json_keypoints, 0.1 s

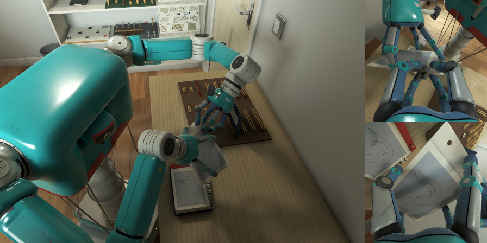R 441 39 959, 36 58 -73, 57 49 67, 112, tips 0 -64 123, 87 0 116, 0 61 124, -86 0 116. L 430 106 1003, -38 -60 -70, -86 -3 50, 26, tips 0 19 123, 19 0 123, 0 -20 123, -19 0 123. Base. Camera 526 -369 1549, -22 64 -74, 94 33 0
{"right": {"points": [397.4, -30.5, 1046.7, 403.6, 7.1, 915.3, 478.1, 71.0, 1002.9], "thumb": [0.0, -63.7, 123.3], "index": [87.4, 0.0, 115.6], "middle": [0.0, 61.2, 123.5], "ring": [-85.6, 0.0, 116.3]}, "left": {"points": [475.8, 178.0, 1087.1, 409.9, 105.3, 1014.3, 449.5, 106.9, 991.3], "thumb": [0.0, 18.9, 123.0], "index": [18.7, 0.0, 122.6], "middle": [0.0, -20.3, 123.0], "ring": [-18.9, 0.0, 123.0]}, "base": [0.0, 0.0, 0.000]}

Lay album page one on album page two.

{"right": {"points": [397.2, -30.6, 1046.8, 407.8, 10.7, 920.4, 473.7, 67.5, 998.5], "thumb": [0.0, -59.5, 124.2], "index": [86.7, 0.0, 116.1], "middle": [0.0, 54.8, 125.0], "ring": [-84.6, 0.0, 116.9]}, "left": {"points": [480.6, 185.8, 1095.7, 415.3, 113.2, 1022.6, 453.7, 114.7, 1000.3], "thumb": [0.0, 18.7, 122.9], "index": [19.5, 0.0, 122.7], "middle": [0.0, -19.9, 123.1], "ring": [-19.8, 0.0, 123.0]}, "base": [-0.1, 0.0, 0.000]}
